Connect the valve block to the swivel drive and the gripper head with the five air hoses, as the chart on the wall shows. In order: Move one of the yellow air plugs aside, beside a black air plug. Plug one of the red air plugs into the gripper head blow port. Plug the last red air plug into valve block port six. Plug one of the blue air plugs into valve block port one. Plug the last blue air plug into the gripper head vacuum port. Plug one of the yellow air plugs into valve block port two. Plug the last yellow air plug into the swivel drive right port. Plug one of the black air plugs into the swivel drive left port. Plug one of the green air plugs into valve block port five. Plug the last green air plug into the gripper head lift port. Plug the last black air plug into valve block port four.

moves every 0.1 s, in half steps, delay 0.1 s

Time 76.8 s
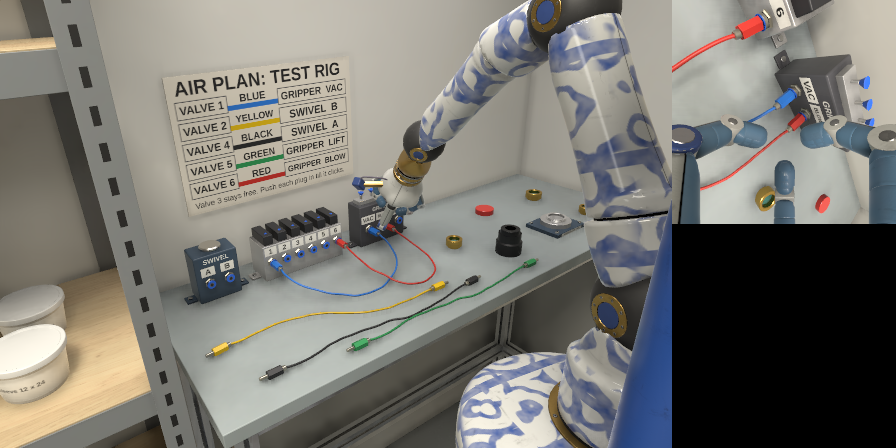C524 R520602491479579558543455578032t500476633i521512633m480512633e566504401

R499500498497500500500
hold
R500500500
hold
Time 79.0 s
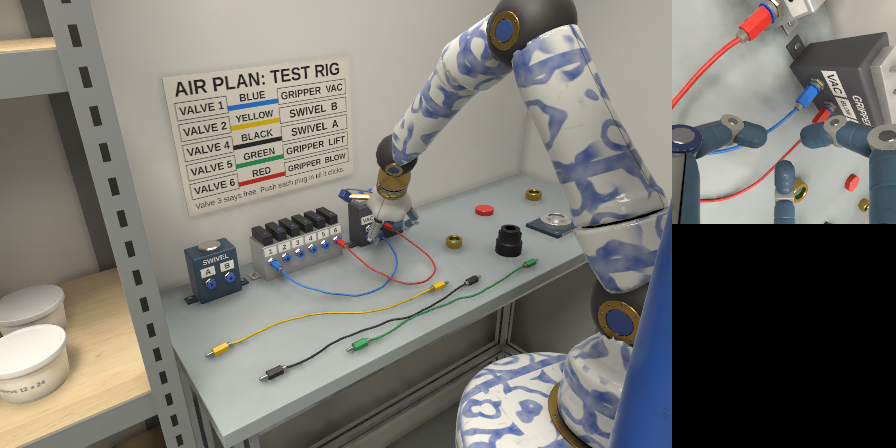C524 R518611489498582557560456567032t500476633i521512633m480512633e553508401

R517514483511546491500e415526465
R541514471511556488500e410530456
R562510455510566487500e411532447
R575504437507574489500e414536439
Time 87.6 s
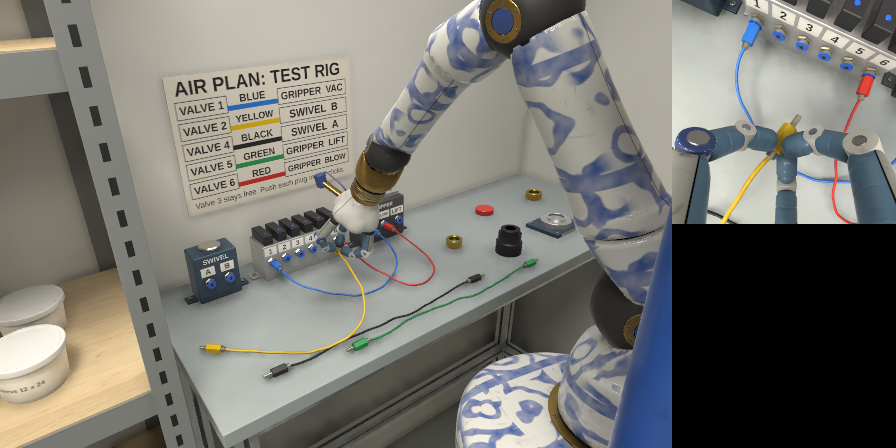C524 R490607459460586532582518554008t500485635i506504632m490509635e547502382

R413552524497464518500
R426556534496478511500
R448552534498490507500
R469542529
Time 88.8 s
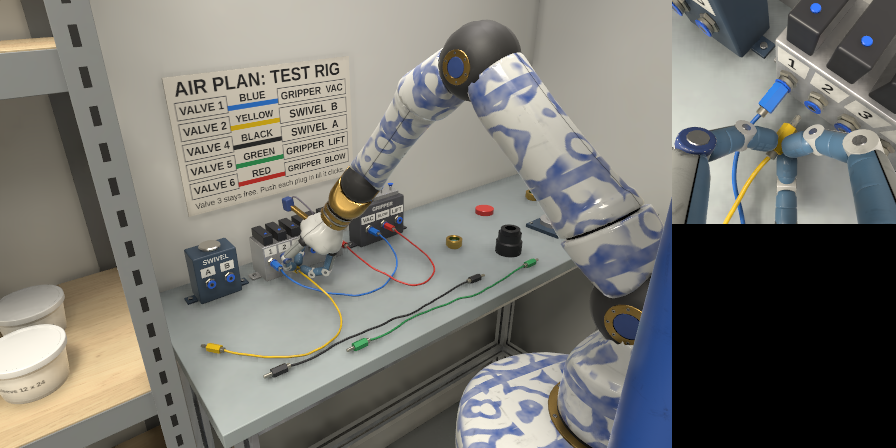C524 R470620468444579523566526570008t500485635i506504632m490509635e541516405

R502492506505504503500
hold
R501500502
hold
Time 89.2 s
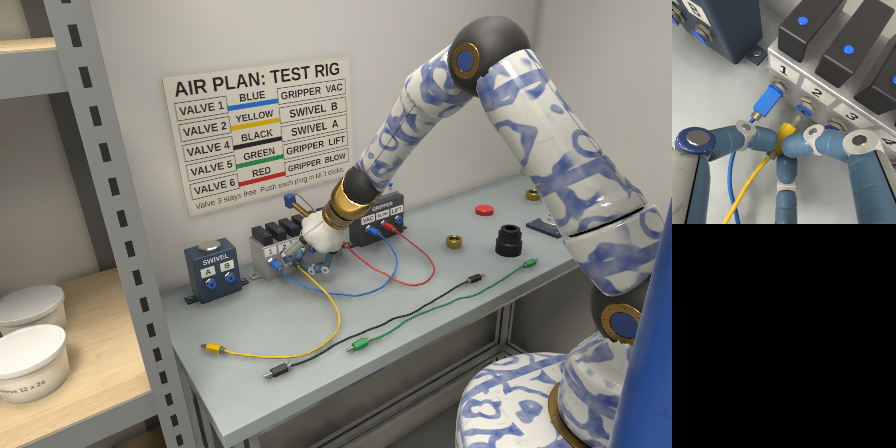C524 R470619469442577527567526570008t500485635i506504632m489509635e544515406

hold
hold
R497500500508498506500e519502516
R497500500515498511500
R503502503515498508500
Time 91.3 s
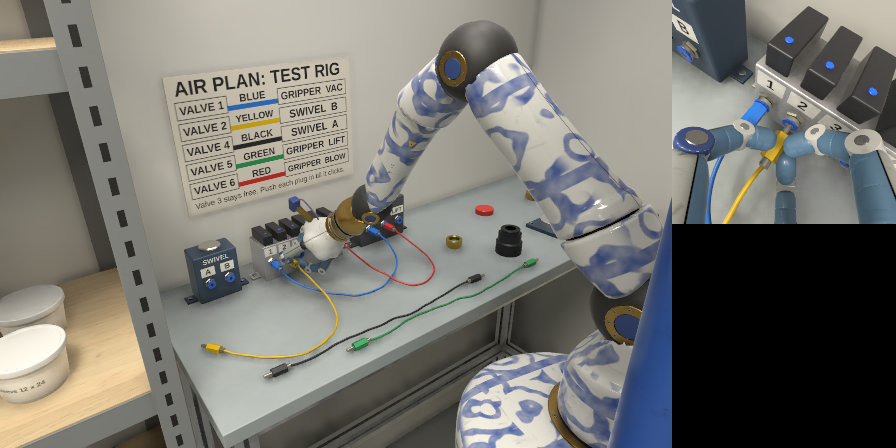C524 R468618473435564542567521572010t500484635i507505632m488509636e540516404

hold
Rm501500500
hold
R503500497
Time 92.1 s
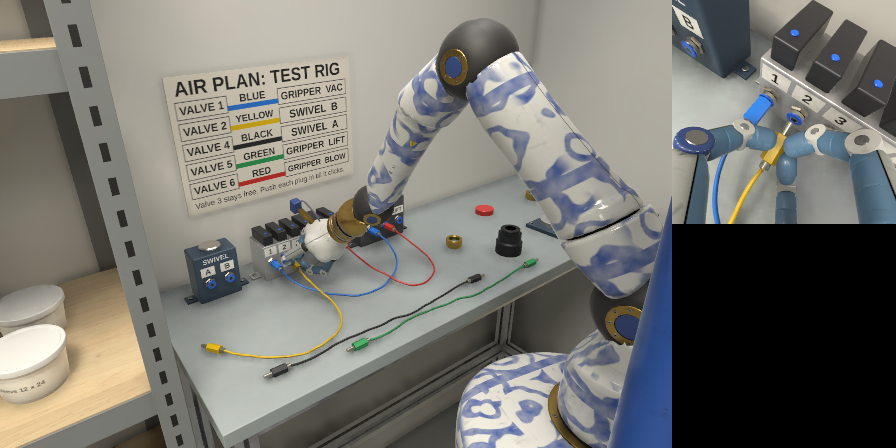C524 R469619471436565541567521572010t500484635i507505632m488510635e540515403

R512510480511486464500
R509510482515486459500
R506512485516486457500
R504516483518486459500
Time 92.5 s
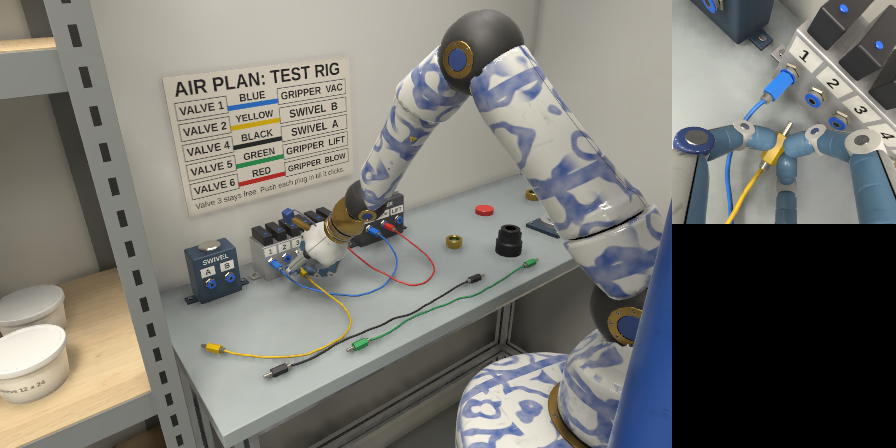C524 R472621466448575541562500579010t500484635i507505632m488510635e539513399

R506522485516488463500
R505526488515490469500
R504528492510494481500
R502526496
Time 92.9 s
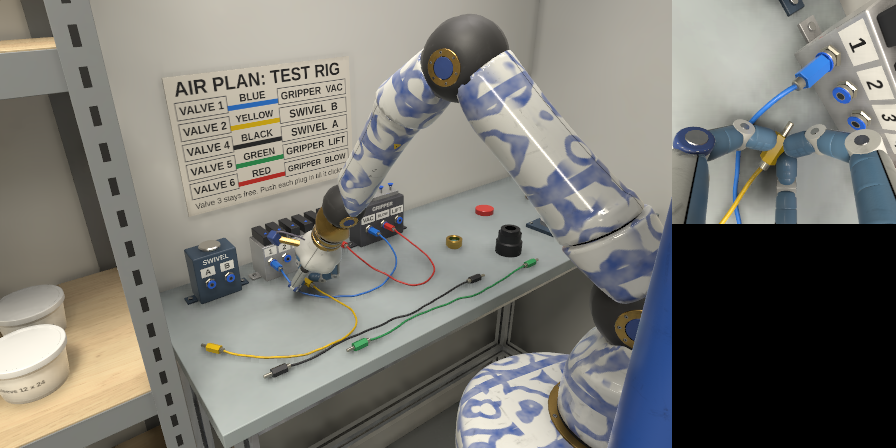C524 R474626464465581547551475582010t500484635i507505632m488509635e533515394

R502516499
R500506500i501500500m499499500
hold
Ri501500500
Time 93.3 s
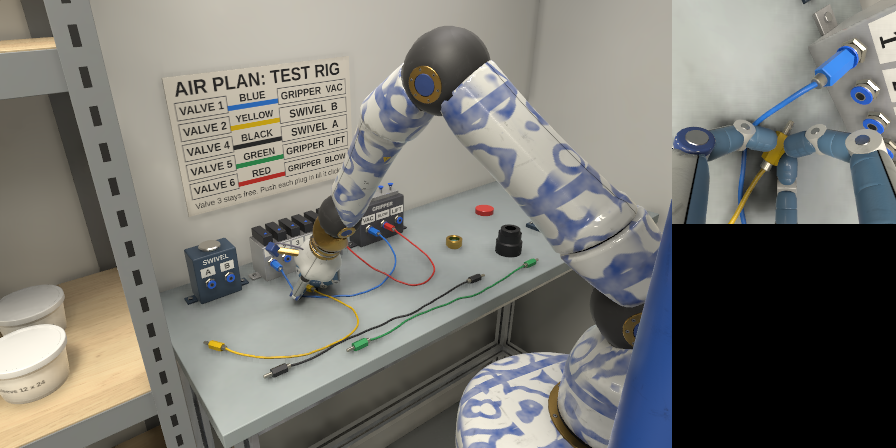C524 R474629463467581548549472582010t500485634i507505631m489510635e528517391

R500504500502500499500t500497500i504502501m496501500
Rt500491500i512506501m491503499
Rt500486499i516509500m487504497
Rt500487499i510506500
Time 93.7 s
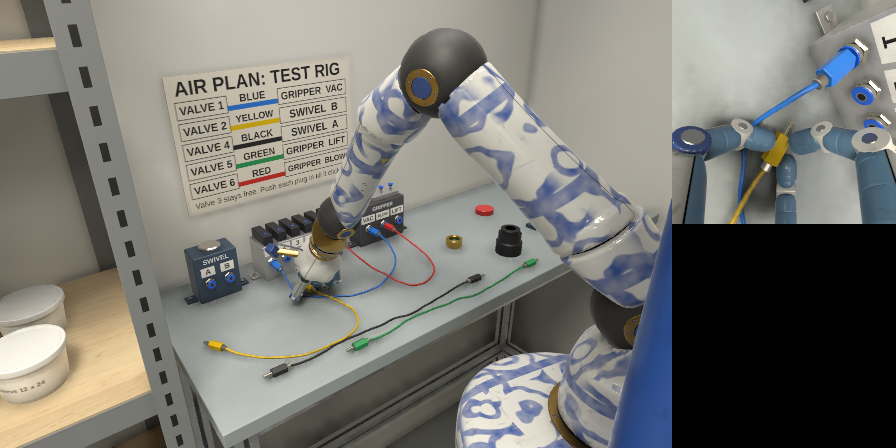C524 R474629463468581548549471582020t500482633i514508632m484511634e527517390

Ri504502501m496501499
Ri500500501
Rm500499501
Rt500498501i491495495m508495496
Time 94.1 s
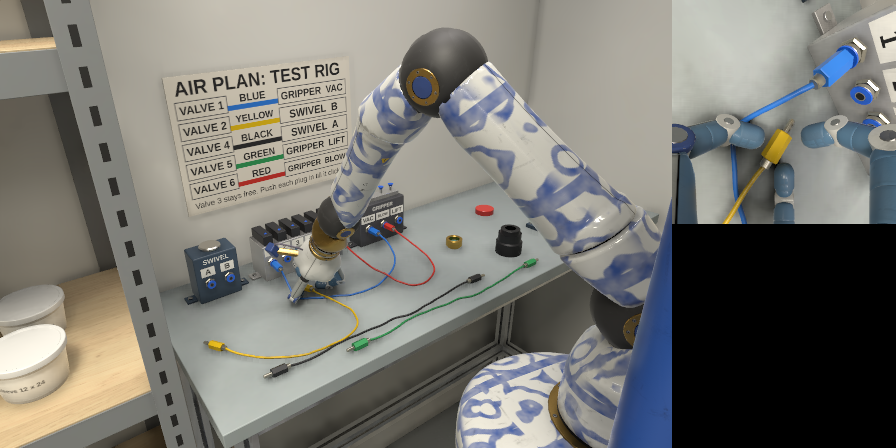C524 R474629463468581548549471582035t500474630i521512633m478513632e527517390

Rt500511495i479488486m521488487
Rt500516492i475486481m525486482
Rt500500503i508504504m494503504
R501494502500500500500t500494506m485507509
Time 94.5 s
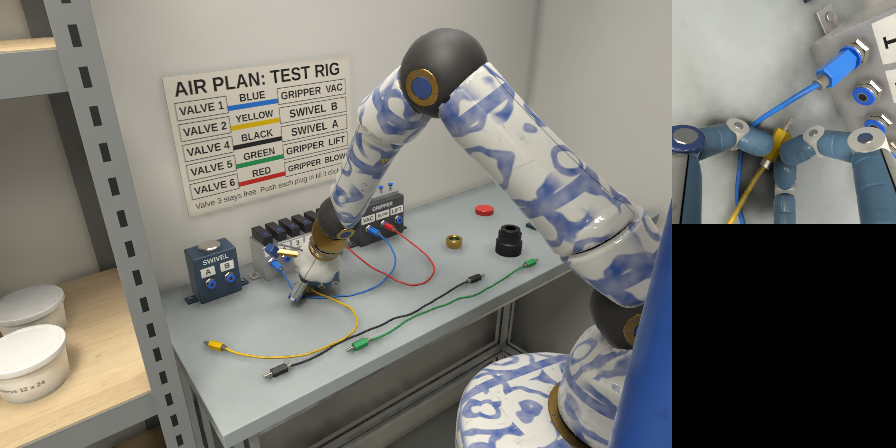C524 R474629463468581548549471582005t500483626i506500622m493505623e527517390

R501488502t500491508i515511510m484507510
R502474499t500494505i507505504
R504458492t500496503m498501501
R510440484t500499500e556460497
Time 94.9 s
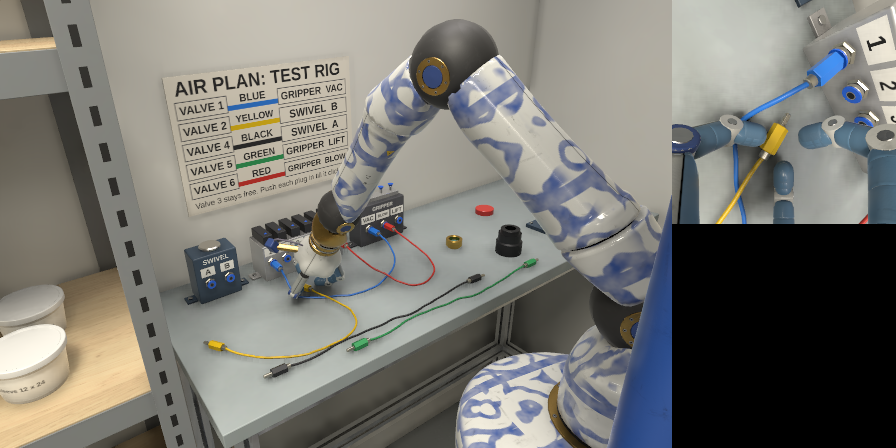C524 R474625463468581548549471582033t500474635i520511632m478512633e530515391

R518434474t500502498m501500499
R528450455
R536476446t500502498m501500500
R520512468
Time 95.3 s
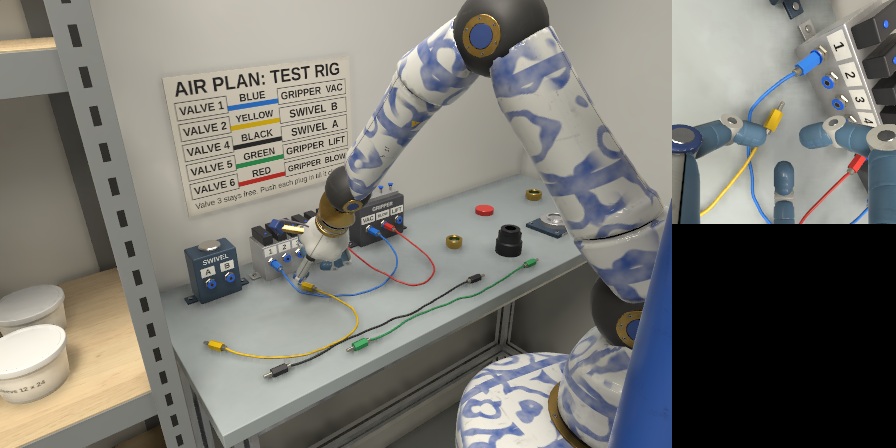C524 R479614456467581548549471582032t500475633i520511632m479512632e541506388

R500538497
R493534511
hold
hold
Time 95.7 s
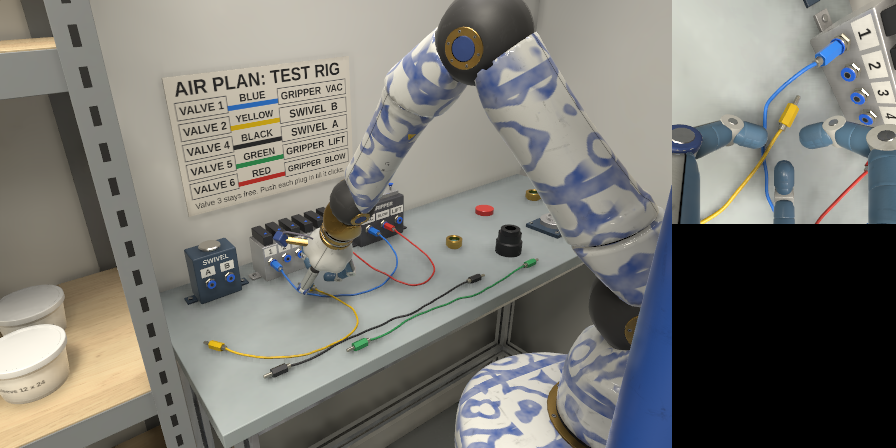C524 R480619455468581548549471582031t500476632i520511632m480512633e536508383

hold
R495508510500484500500
R490514519500470500500
R491518523500464500500
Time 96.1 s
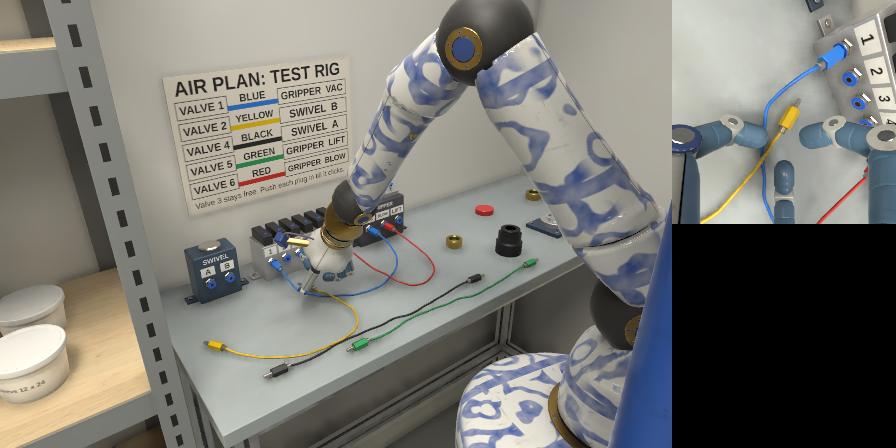C524 R479620456464581546543471585031t500476632i520511632m480512633e536508384

R490516522500462500500e550512584
R488520520498464501500e558518593
R488524526498470501500e547528586
R487534519498482501500e551540588
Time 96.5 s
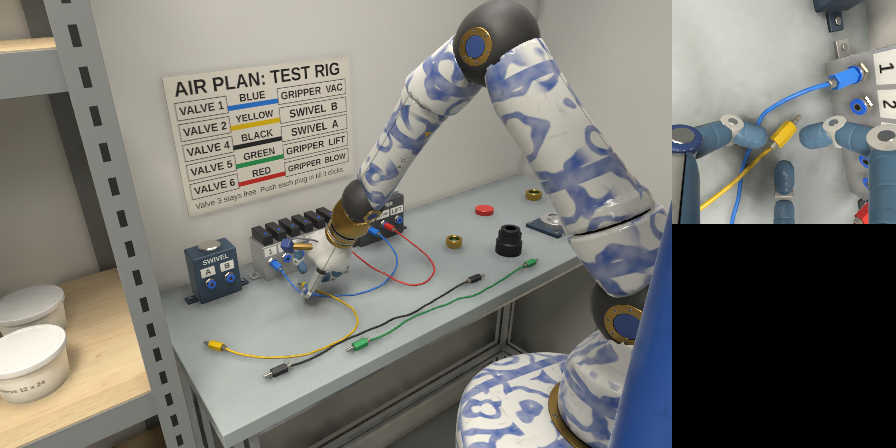C524 R477624460454582535520471594031t500476632i520511632m480512633e544511400

R489532515e562546592
R495514512e549534561
Rt500499502e523516527
Rt500499503
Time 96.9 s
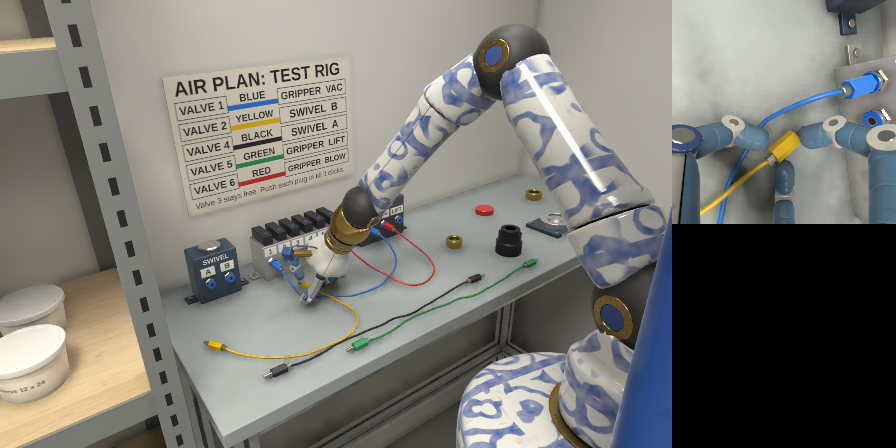C524 R475629462452582532515471595030t500478630i520511632m480512633e554518416

R498504504
Rt500498504
Rt500497504
hold
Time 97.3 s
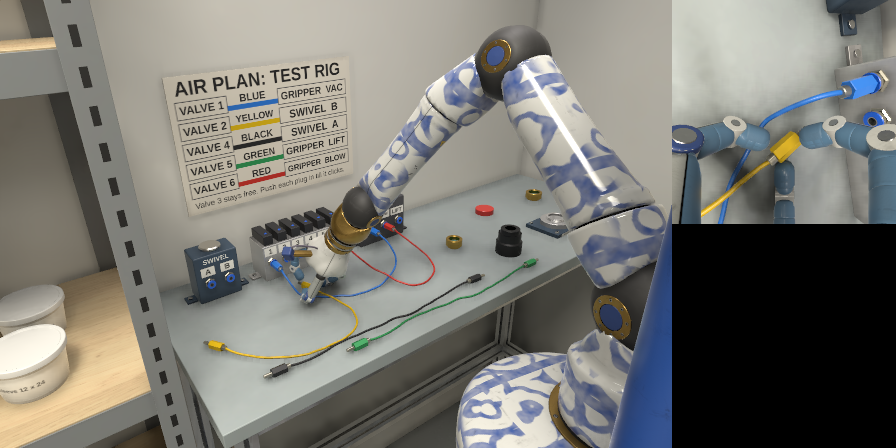C524 R475629462452582532515472595029t500479631i520511632m480512633e555519417

Rt500500503i498499500m502498500
Rt500503502i496498500m504497500
Rt500503501i496498500m504497500
Rt500503501i496498500m505497500
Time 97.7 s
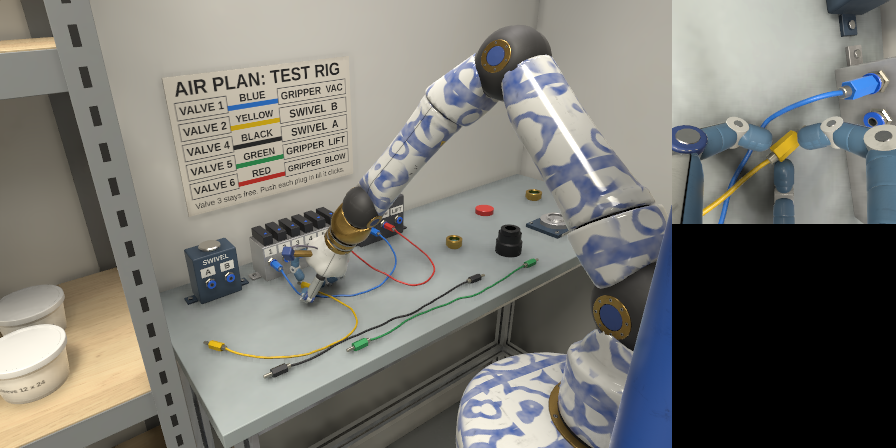C524 R475629462452582532515472595024t500481631i518510632m482510633e555519417

Rt500502501i496498500m505497500
Ri496498500
Rt500502501
Rt500502499i495497497m506496496
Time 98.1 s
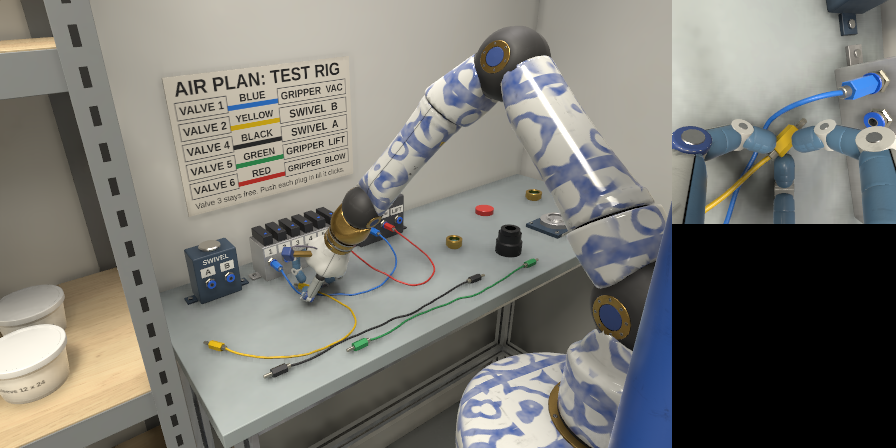C524 R475629462452582532515472595016t500484631i513508633m486508633e555519417

Rt500510494i485491488m516490487
Rt500517488i478487479m524485477
Ri482490484m522485479
Rt500515491i492495496m518485482
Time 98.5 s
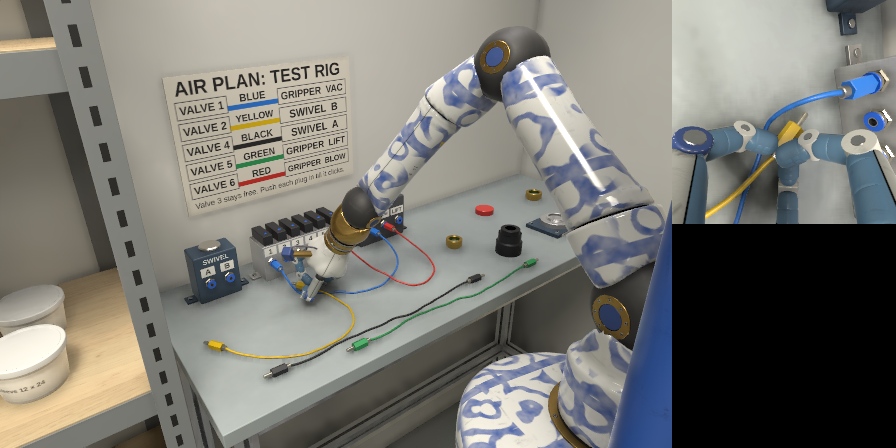C524 R475629462452582532515472595003t500487630i497498619m494511631e555519417

R498498501t500511495i503502508m510483489
R500490500t500505499i507505513m503490496
R500482500t500502501i510507514m499492500
R503474497t500501501i511508514m497493501
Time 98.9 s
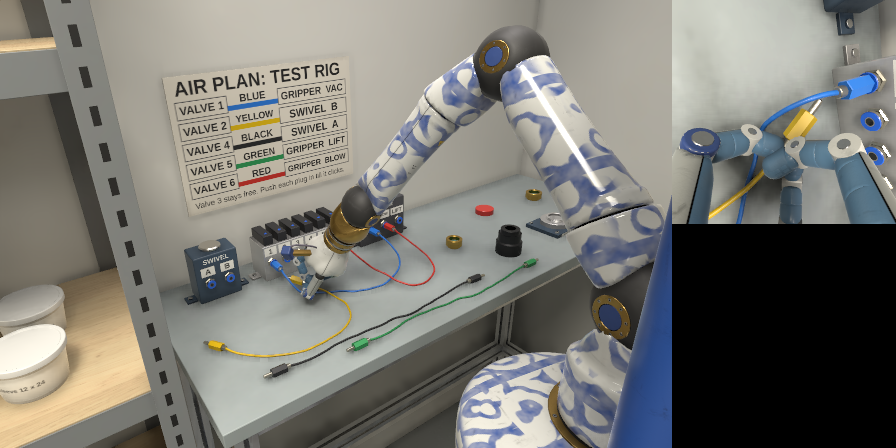C524 R474628463452582533515471595001t500491631i494495618m499508630e555519416

R506468498i511507513
R509462495t500503499m501495499
R509464495i509506510
R506478495t500500499i513508512m496499500
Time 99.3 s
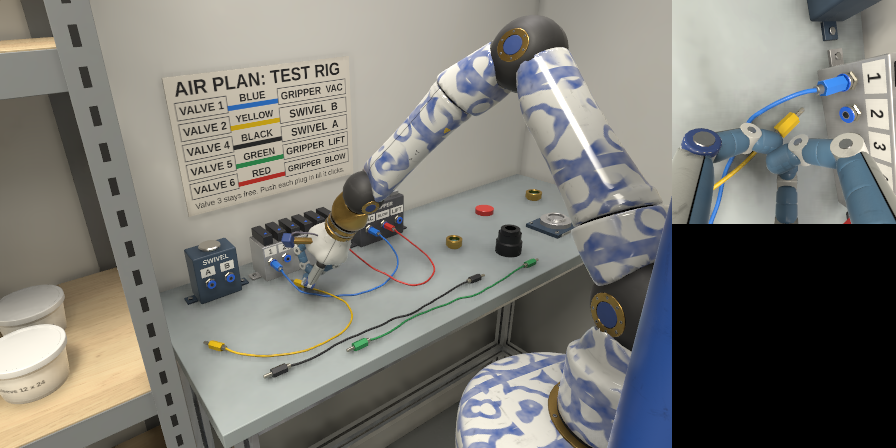C524 R476621462452582533515471594000t500490634i495497621m496506633e560516415

Rt500496498i516510511m492501499
Rt500496499m493501499
hold
hold
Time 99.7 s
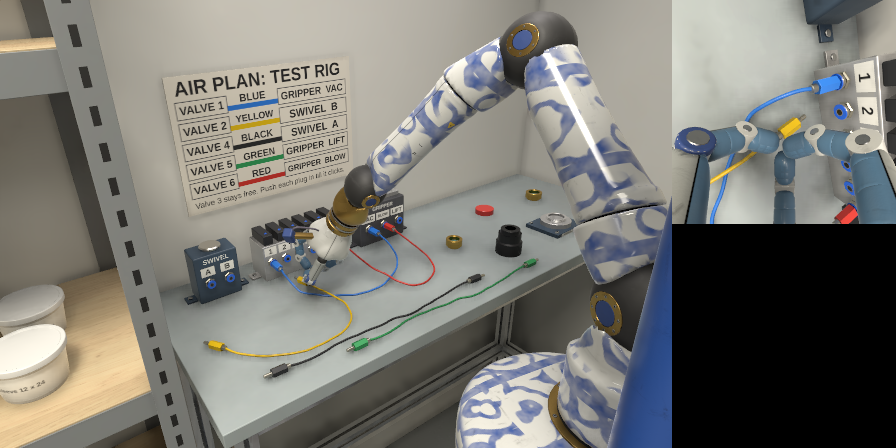C524 R476620461452582532515471595008t500486633i509505631m489507633e562515415

R502496499t500497500i505502501m497501500
R505492496t500492500i509505501m492504500
R510484494t500491500i509505501m491505500
R515476493
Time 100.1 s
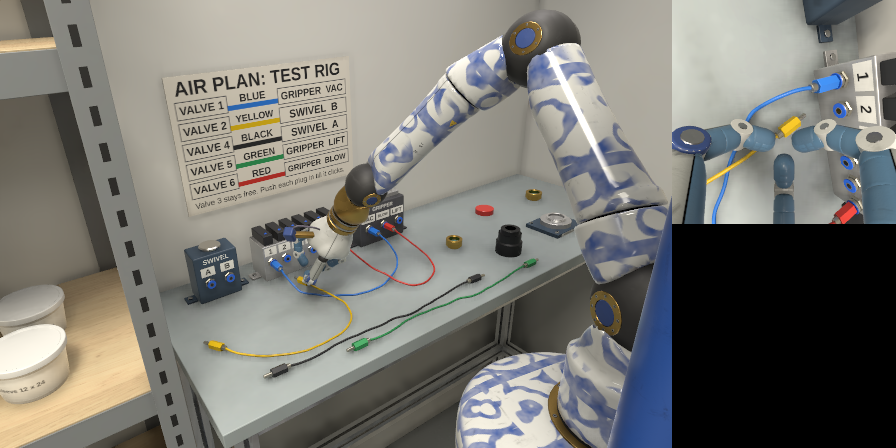C524 R477619461452582532515471595021t500481633i516509633m484509633e563515415

R518474500500506500500i503502500m497502500
R519480510500510500500
R501506517500510500500
R486532520500508500500
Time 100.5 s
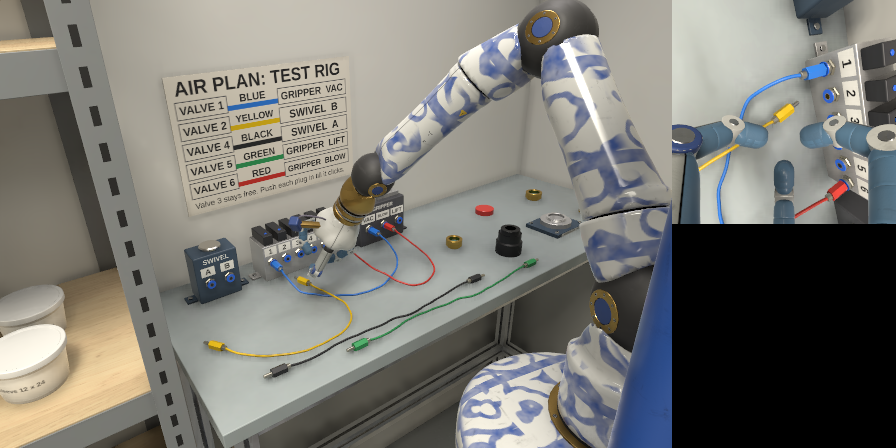C524 R480614462454582535520471594031t500477633i520512633m480512633e567512412

R483530511
hold
hold
R500500500
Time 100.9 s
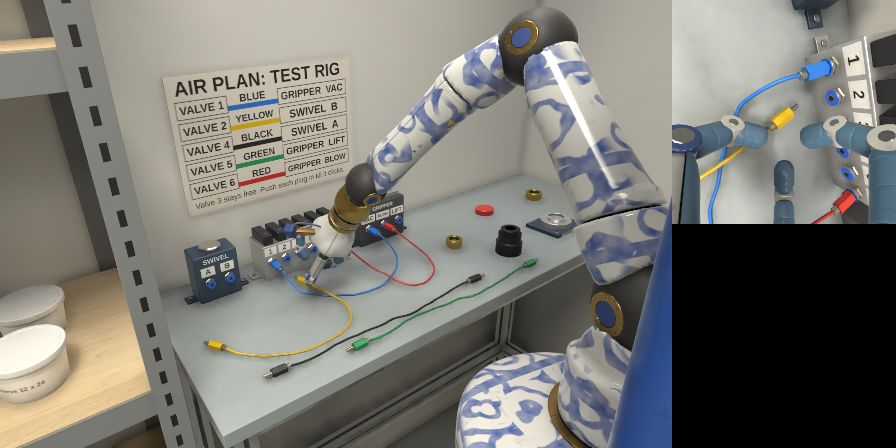C524 R478619464455582536522471593031t500477633i520512633m480512633e561514414

R497504503500502500500
R486518512
R477532519503504500500
R474540522
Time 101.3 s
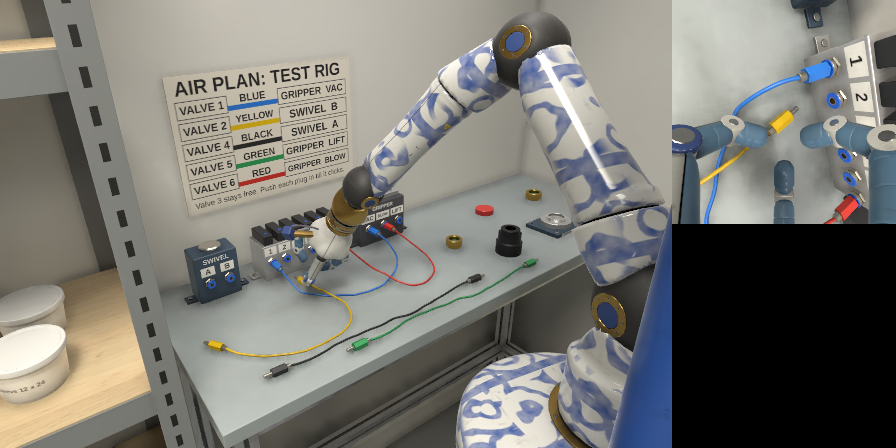C524 R476621465455582536523471593031t500477633i520512633m480512633e560515414

R477538517500502500500
R486530512
R492524509
hold
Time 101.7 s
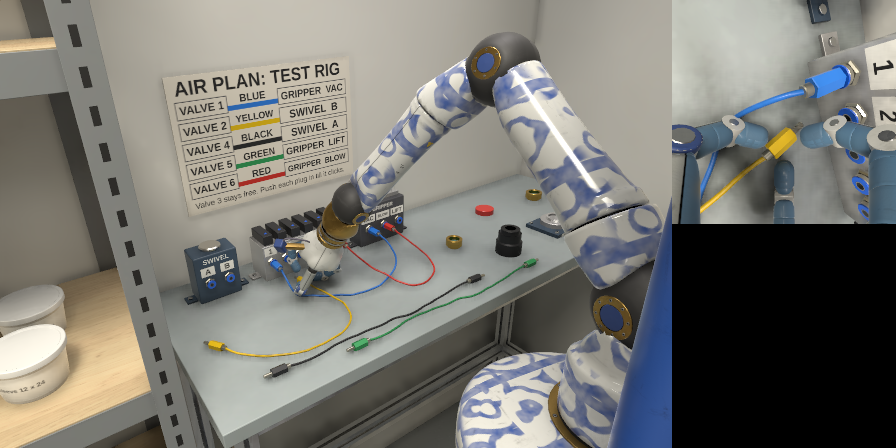C524 R472629468456582537525471593031t500477633i520512633m480512633e552521417

R498508504
Rt500498501
Rm499499500
Rt500503501i497498500m501498500
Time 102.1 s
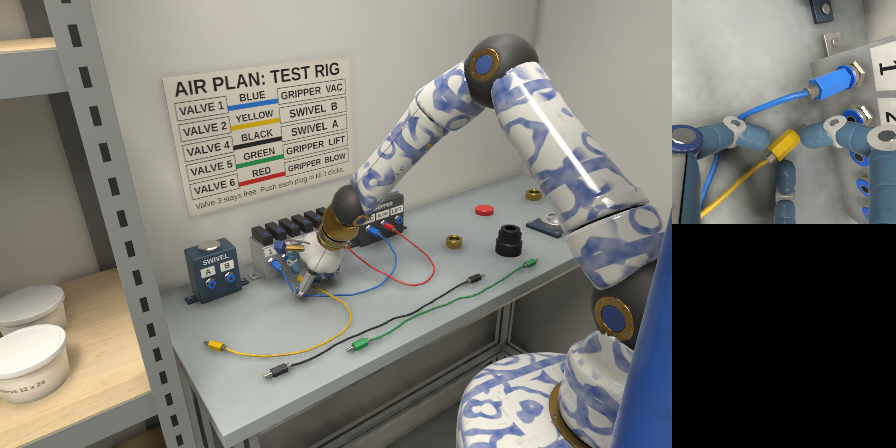C524 R472629468455582537525472593030t500478632i520512633m481513632e552521418

Rt500505501i495497500m506495500
Rm505495501
Rt500504501i495497500
Rt500503501i495497500m503497500
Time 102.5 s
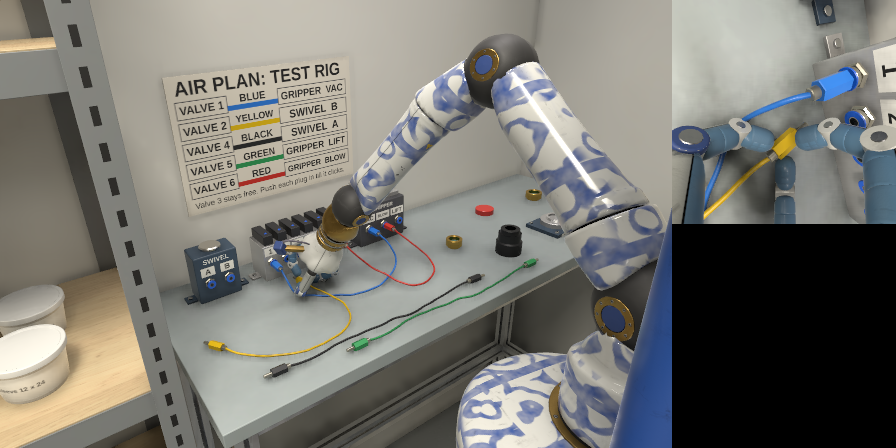C524 R472629468455582536525472593020t500482632i516509633m486510633e552521418

Rt500503501
Rt500503498i495497497m505496497
Rt500503498i495497497m505496497
Rt500503498m505496497
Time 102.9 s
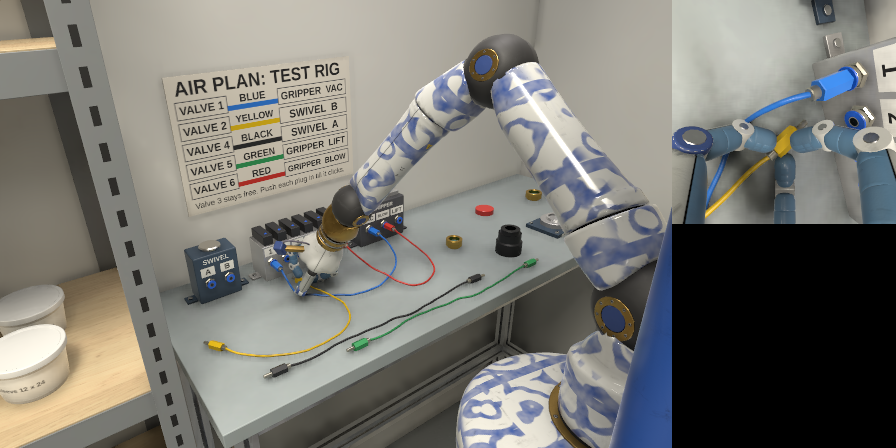C524 R472629468455582537525472593014t500484632i512507632m488508632e552521418

R499502508
R498500507
R498494507
R500486506t500504498i497499498m505496496
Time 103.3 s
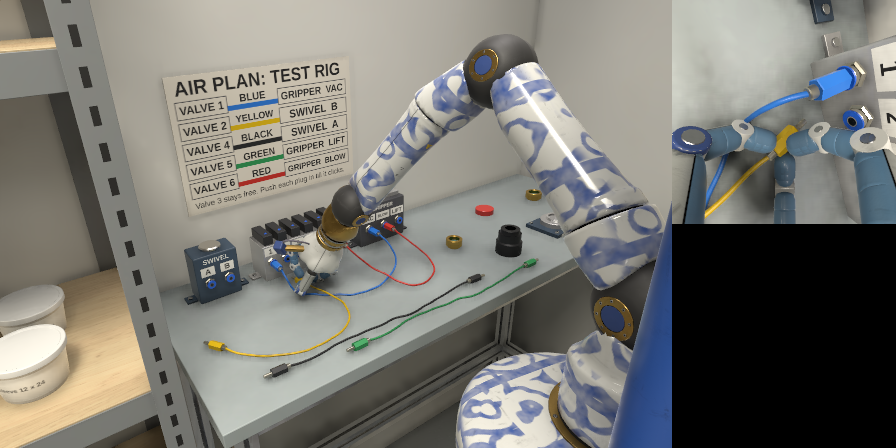C524 R472629468455582537525472593011t500484632i510505631m488508633e552521418

R501474502t500505498i497499498m506495496
R504466499i497498498m507495495
R506462495t500506497i497498498
R508464494i497498498m508493494
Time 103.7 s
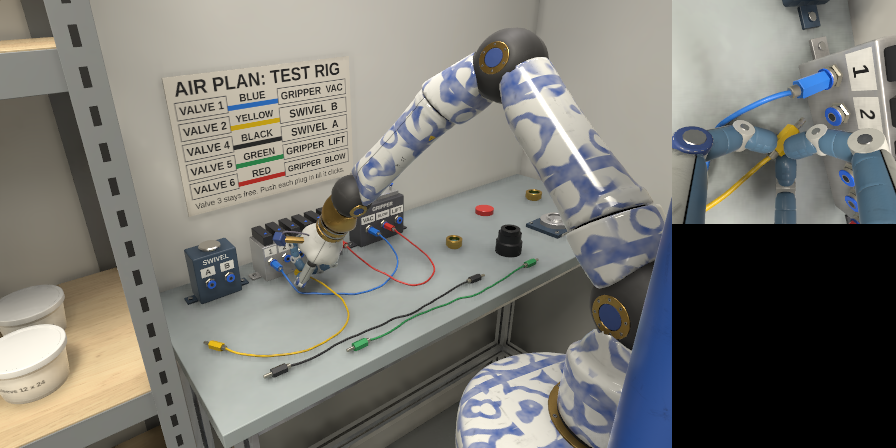C524 R473624468456581538525471592009t500485632i507504629m489508633e555519417

R506476495
Rt500504497i499500500m506494495
Rt500503498i501501502m505495496
R500500500i503502503m504495497
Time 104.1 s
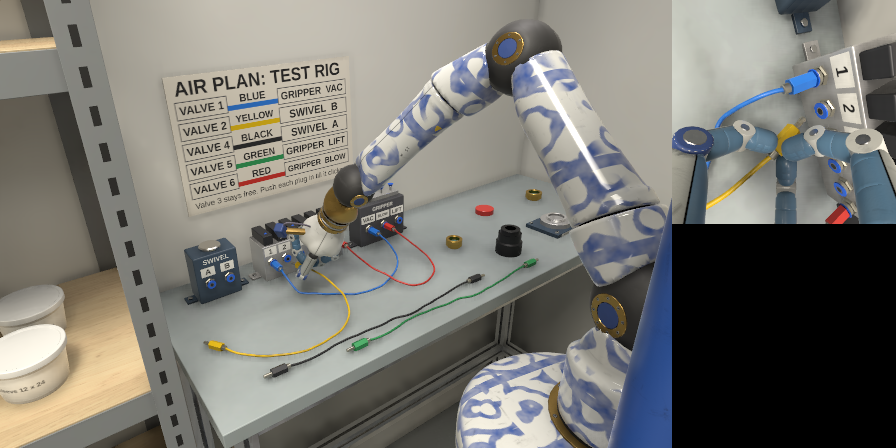C524 R473620468456581537524471592008t500485632i506504628m489509633e558517416

R502498499498502501500t500502499m503496497
R502492493491512511500i503502502m502496497
R504484489478522521500i501500501
R504482489472526526500t500502499m502496498
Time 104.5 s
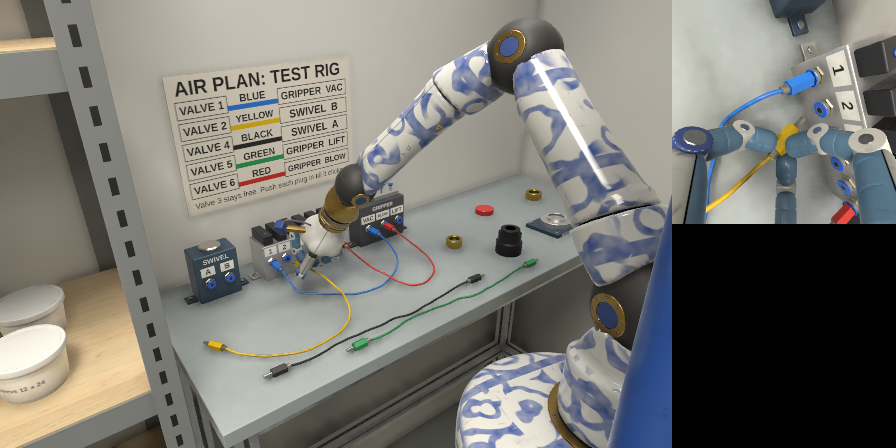C524 R474619467454581536531477592010t500485632i509505630m489509633e559517416

R501488492472526529500i501500501
R495498497473528530500
R491506505476528531500
R487514509481524530500
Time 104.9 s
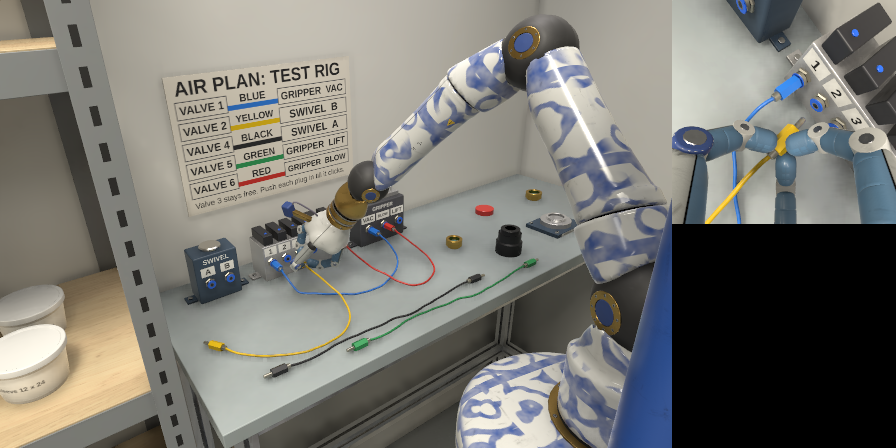C524 R473617465444577531551503586011t500485633i509505631m489508633e564516417

R486516512485518523500
R492510509493510514500
hold
hold
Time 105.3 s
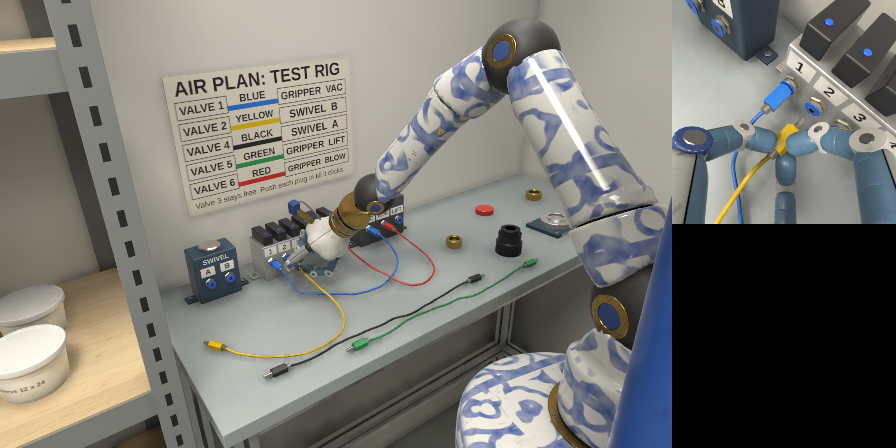C524 R471619467437571531559519579011t500485633i510505631m489508633e557517415

hold
R497500505503498500500
R493500514505496503500
R490502516e504512515
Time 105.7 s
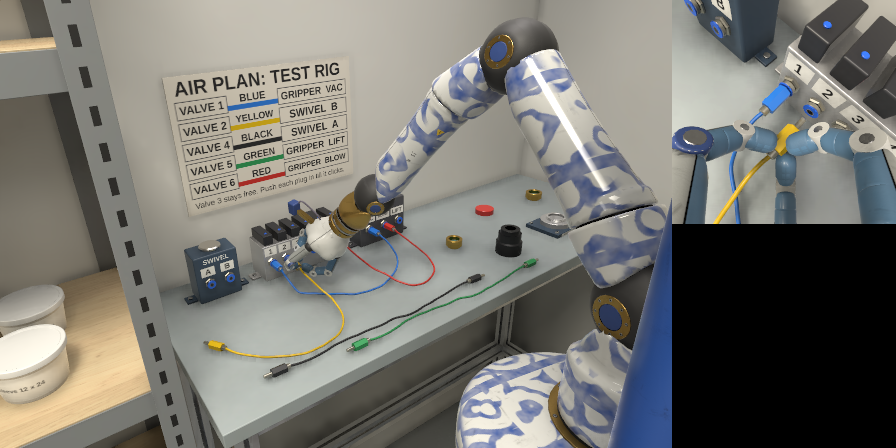C524 R470619468436570531558518579011t500485633i510505631m489508633e556517415

R492500515e509512516
R498498510
hold
hold
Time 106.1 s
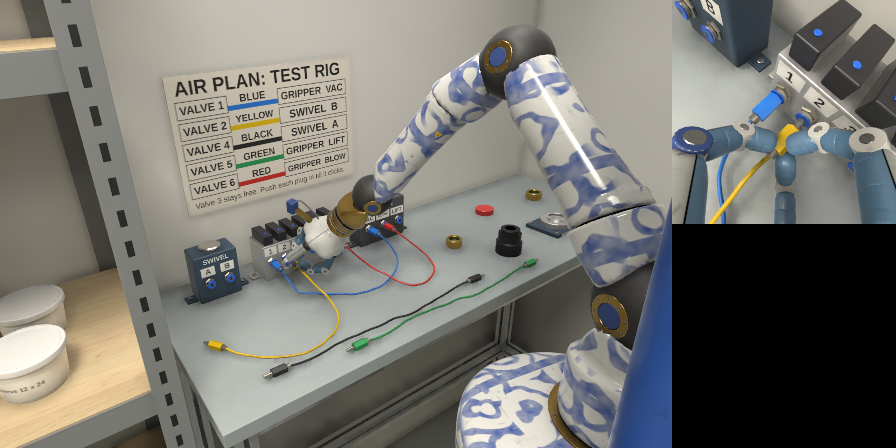C524 R469620471435569531557518580011t500485633i510505631m489508633e557519417

hold
R499504498503502503500t500504497i497499498m505496496
R498502501507504505500t500506496i495497496m508494494
R495500504511506507500t500507496i494497496m509493493
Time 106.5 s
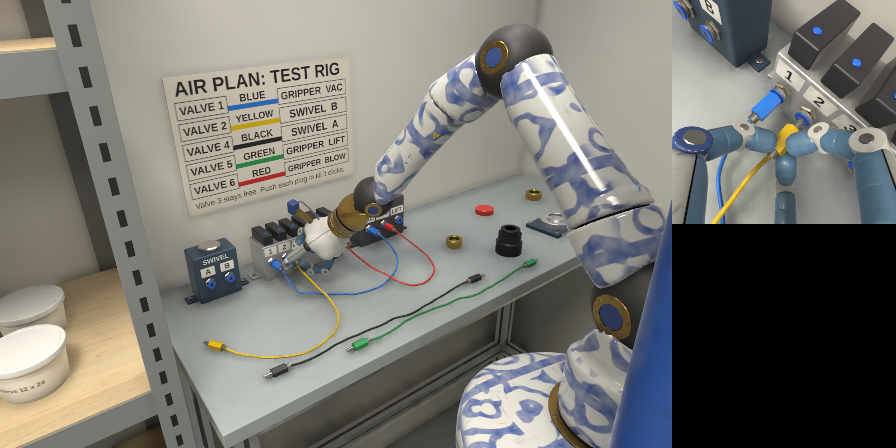C524 R469620471434568533558517580010t500485632i509505630m489508633e555518416

R498496507511508507500t500508495i494496496m511492491
R496496508510506505500t500510494i495497497m513491489
R496498508505504503500t500511493i495497497m515490487
Rt500512492i495497497m516489486
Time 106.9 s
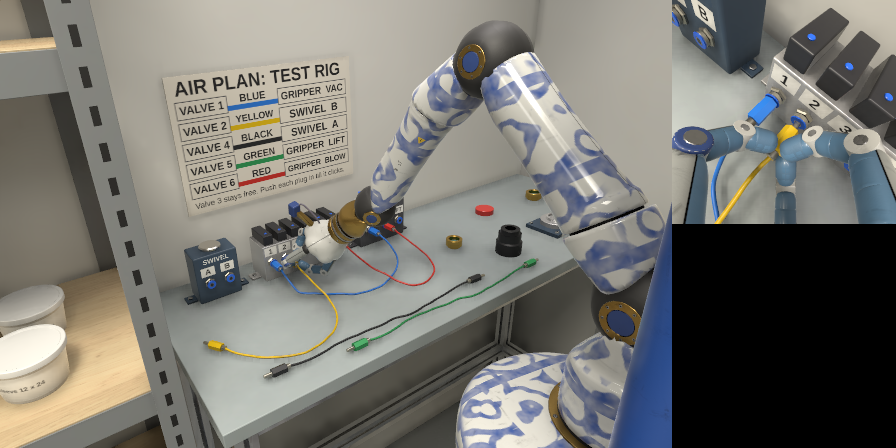C524 R468619471433563539560515579007t500485632i505503627m489509633e547517410

Rt500512491i495497497m517488484
R498498504i495497498m516488485
Rt500511492i497498500
Rt500508494i498499500m512491490
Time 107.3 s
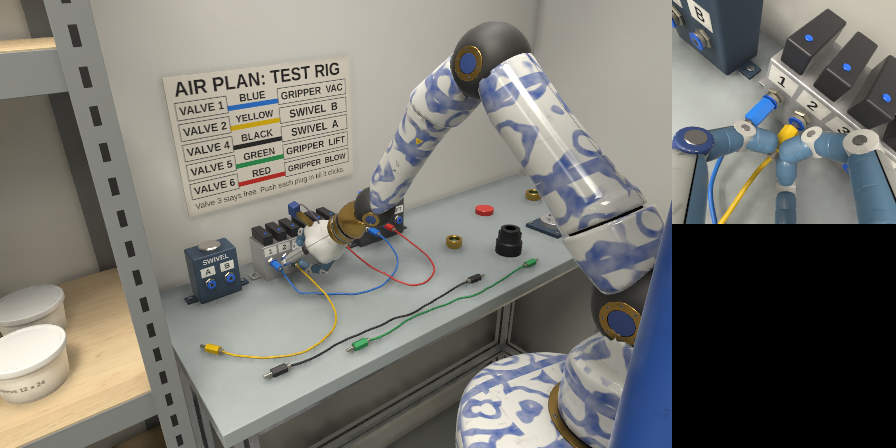C524 R468619472433563540560515578006t500486632i504502627m489509633e546517410

Rt500503498i499500500m504497497
R498500501t500499500i501500500m500501500
Ri501501500m499501500
Rt500498500i503501500m498501500
Rt500497500i503502500m497501500
